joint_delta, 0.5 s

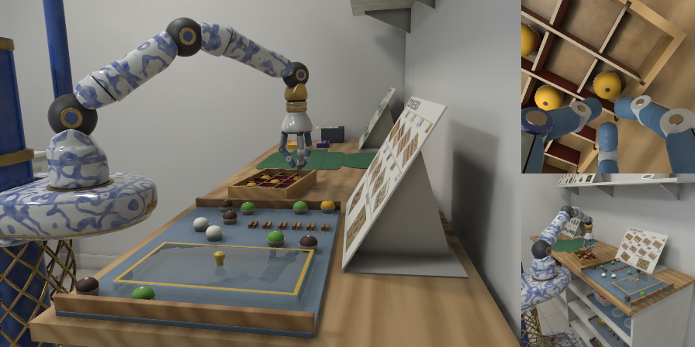R joints -29 51 4 64 -3 65 44, 571 304 76, 1 1 -100, 98 -20 1, 15, tips 0 -15 147, 13 8 147, -14 8 147. Torso joints 505. Base. Camera 729 -1019 307, -20 96 -19, 98 19 -4

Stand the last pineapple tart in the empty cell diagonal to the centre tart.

R570467486516511520465501t500500500i500500500m500500500 B500500500
